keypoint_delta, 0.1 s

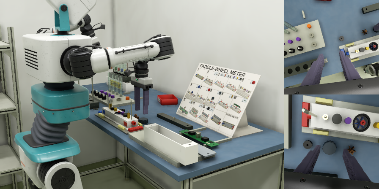R -7 481 1625, -1 100 0, -52 -1 86, 64. L -221 300 1832, 30 94 13, 40 0 -92, 44. Base. Camera 550, 0 24 97, 100 1 0

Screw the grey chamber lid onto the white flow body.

R507503498504500496500501504 L500500500
